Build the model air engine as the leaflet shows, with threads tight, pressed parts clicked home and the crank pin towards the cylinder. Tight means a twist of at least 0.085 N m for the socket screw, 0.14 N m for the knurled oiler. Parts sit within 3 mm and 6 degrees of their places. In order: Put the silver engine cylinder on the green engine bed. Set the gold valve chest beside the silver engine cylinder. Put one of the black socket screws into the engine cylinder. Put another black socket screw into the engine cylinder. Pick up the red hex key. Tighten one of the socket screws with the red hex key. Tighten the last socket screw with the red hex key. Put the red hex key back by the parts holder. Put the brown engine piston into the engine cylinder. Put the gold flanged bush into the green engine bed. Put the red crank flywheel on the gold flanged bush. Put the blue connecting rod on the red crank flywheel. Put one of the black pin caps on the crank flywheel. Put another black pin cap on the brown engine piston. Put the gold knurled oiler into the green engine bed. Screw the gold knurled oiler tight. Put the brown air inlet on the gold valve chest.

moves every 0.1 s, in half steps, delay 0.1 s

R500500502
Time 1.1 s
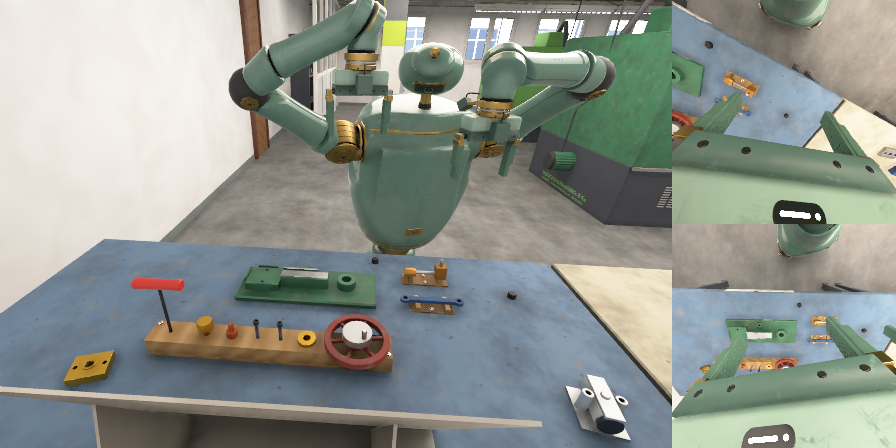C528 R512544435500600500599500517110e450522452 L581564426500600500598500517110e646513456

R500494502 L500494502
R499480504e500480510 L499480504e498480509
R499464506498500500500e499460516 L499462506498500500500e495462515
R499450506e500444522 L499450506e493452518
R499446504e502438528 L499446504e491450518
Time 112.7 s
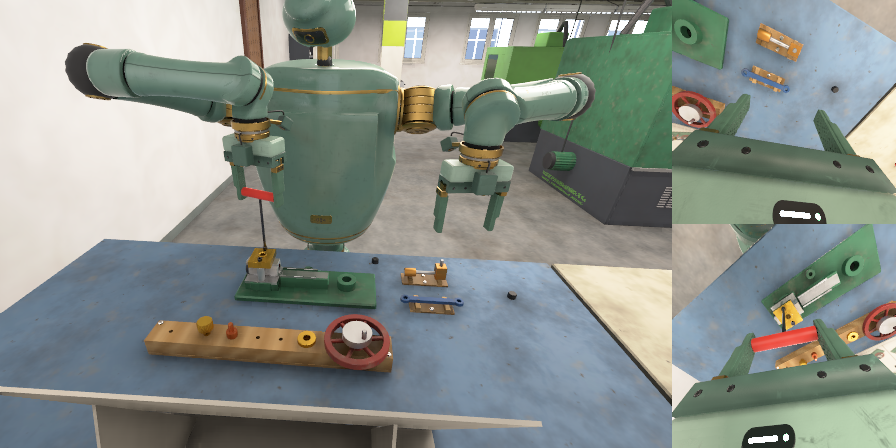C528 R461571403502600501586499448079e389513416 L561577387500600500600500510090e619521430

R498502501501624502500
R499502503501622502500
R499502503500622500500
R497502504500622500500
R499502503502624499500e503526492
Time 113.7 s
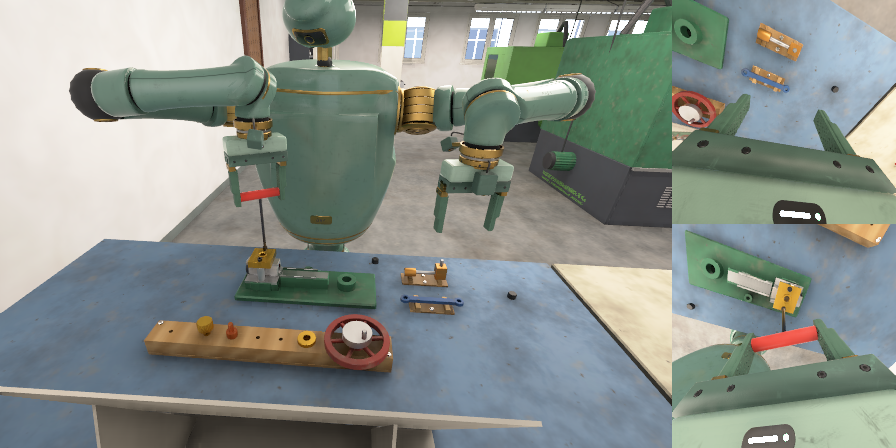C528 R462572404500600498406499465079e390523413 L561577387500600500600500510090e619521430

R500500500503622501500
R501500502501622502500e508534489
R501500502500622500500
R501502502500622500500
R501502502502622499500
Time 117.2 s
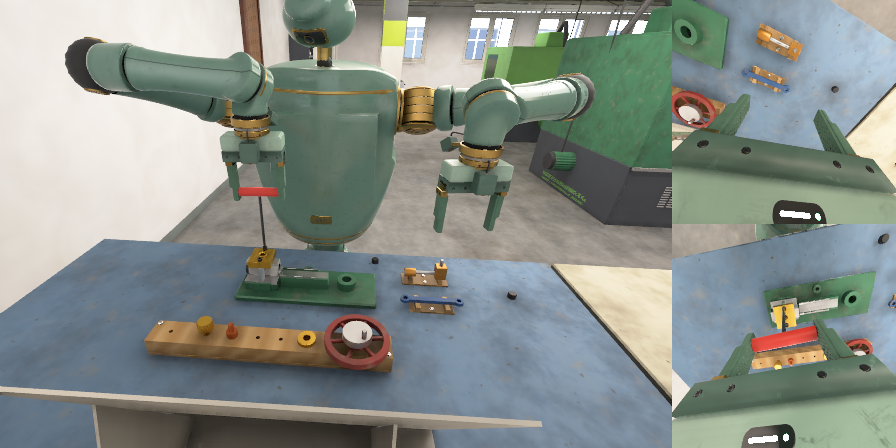C528 R461570403501600502600499509079e390511417 L561577387500600500600500510090e619521430

R500504500500464500500
R500508500500488500500
R500510500
hold
hold
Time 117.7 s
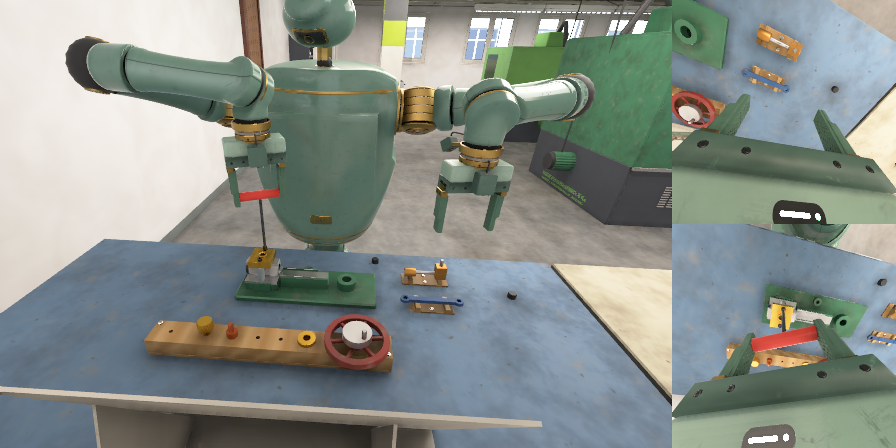C528 R461572403501600502594498535079e390511416 L561577387500600500600500510090e619521430

hold
R498502501501550502500
R500502500501598502500
R498502501501620502500
R498502501500624500500
R496502502500624500500e494524496
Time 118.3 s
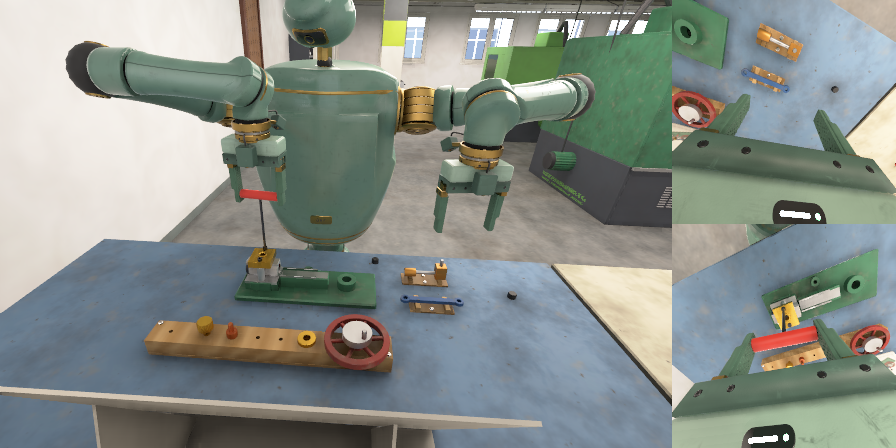C528 R461572403502600501595499469079e390512416 L561577387500600500600500510090e619521430

R496502502501624502500
R496502502501624502500
R496502502501624502500
R496502502501624502500
R497502504501624502500
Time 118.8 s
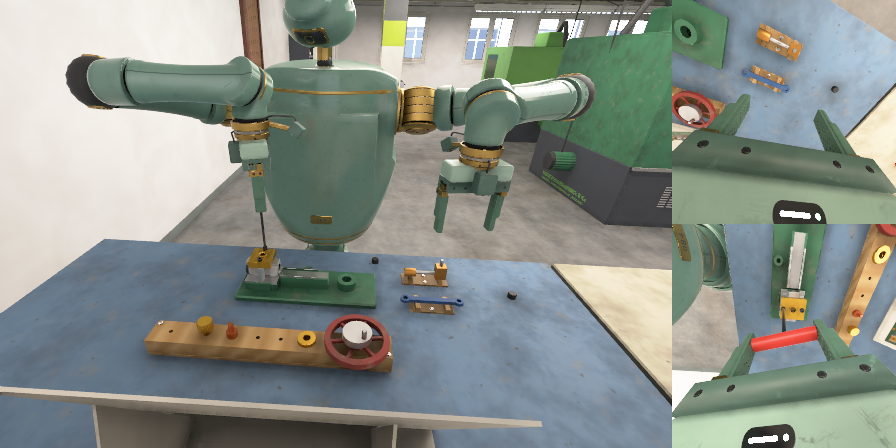C528 R461572403502600499513499401079e389518415 L561577387500600500600500510090e619521430

R497502504501624502500
R499502503501624502500
R499502503501624502500
R499502503501624502500
R499500503501624502500
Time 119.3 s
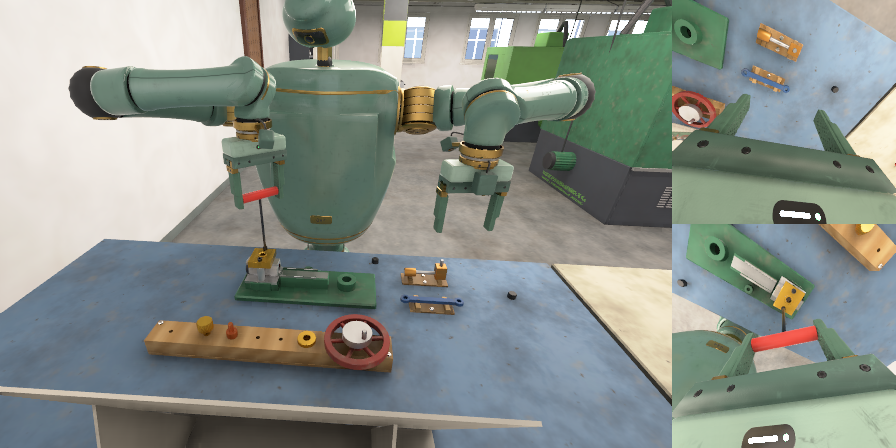C528 R462572404500600498416499445079e390522413 L561577387500600500600500510090e619521430

R499500503500624500500e506532490
R499502503500622500500
R498502501501622502500
R500502500501622502500
R497502499501624502500
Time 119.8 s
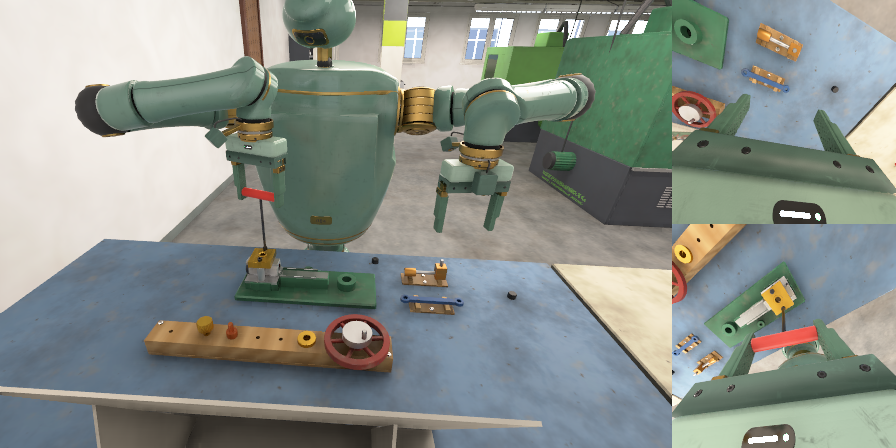C528 R462572403499600499414500551079e391529411 L561577387500600500600500510090e619522430

R497502499501622502500
R497502499501622502500
R500502500501622502500
R500502500501614502500
R498496501500562500500
